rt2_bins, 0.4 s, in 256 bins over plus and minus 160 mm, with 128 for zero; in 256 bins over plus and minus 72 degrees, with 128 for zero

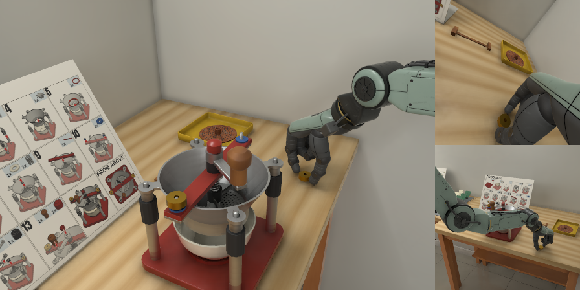R 661 -204 22, 0 0 -100, 94 -33 0, 18, tips 20 31 149, 20 83 150, 8 52 89, -13 48 80. Base. Camera 387 444 482, 54 -68 -50, -79 -61 -2

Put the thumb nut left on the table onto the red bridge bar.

0 128 128 126 128 128 128 222 128 132 128 128 124 128 128 128 128 128 128 128 128 128 128
